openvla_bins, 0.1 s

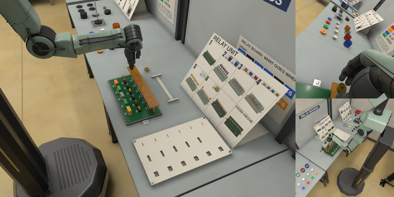R -83 -177 1158, 1 70 71, -6 -71 70, 28, tips 19 33 149, 31 80 150, 8 80 150, -13 48 79. Base. Camera 784, -1 -71 -71

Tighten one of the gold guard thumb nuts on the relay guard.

129 128 128 128 106 106 62 128 128 128 128 128 128 128 128 128 128 128 128 128 128 128
